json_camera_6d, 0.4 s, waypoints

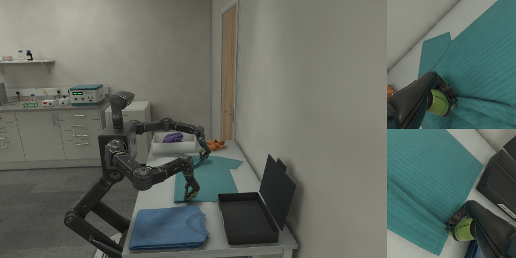R -36 384 1516, -45 86 25, 89 42 16, 0, tips 16 38 125, 22 52 126, 5 52 126, -12 47 121, -27 49 110. L 66 228 1990, -36 89 27, -93 -34 -13, 0, tips 15 -37 123, 22 -48 125, 4 -45 124, -12 -47 122, -27 -49 109. Base. Camera 852, -2 -95 -30
{"right": {"position": [-0.036, 0.384, 1.516], "rotation": [-0.031, -0.296, 0.955, 0.892, 0.423, 0.160], "gripper": 0.000, "thumb": [0.016, 0.038, 0.125], "index": [0.022, 0.052, 0.126], "middle": [0.005, 0.052, 0.126], "ring": [-0.012, 0.047, 0.121], "little": [-0.027, 0.049, 0.110]}, "left": {"position": [0.066, 0.228, 1.990], "rotation": [0.030, 0.295, -0.955, -0.932, -0.337, -0.134], "gripper": 0.000, "thumb": [0.015, -0.037, 0.123], "index": [0.022, -0.048, 0.125], "middle": [0.004, -0.045, 0.124], "ring": [-0.012, -0.047, 0.122], "little": [-0.027, -0.049, 0.109]}, "base": [0.000, 0.000, 0.000]}

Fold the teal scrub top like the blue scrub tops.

{"right": {"position": [-0.035, 0.384, 1.515], "rotation": [-0.031, -0.297, 0.954, 0.909, 0.388, 0.150], "gripper": 0.000, "thumb": [0.019, 0.068, 0.110], "index": [0.020, 0.037, 0.119], "middle": [0.005, 0.048, 0.122], "ring": [-0.013, 0.052, 0.122], "little": [-0.029, 0.054, 0.110]}, "left": {"position": [0.068, 0.228, 1.991], "rotation": [0.031, 0.300, -0.953, -0.947, -0.296, -0.124], "gripper": 0.000, "thumb": [0.018, -0.061, 0.111], "index": [0.020, -0.037, 0.119], "middle": [0.005, -0.045, 0.122], "ring": [-0.013, -0.052, 0.123], "little": [-0.029, -0.053, 0.110]}, "base": [0.000, 0.000, 0.000]}
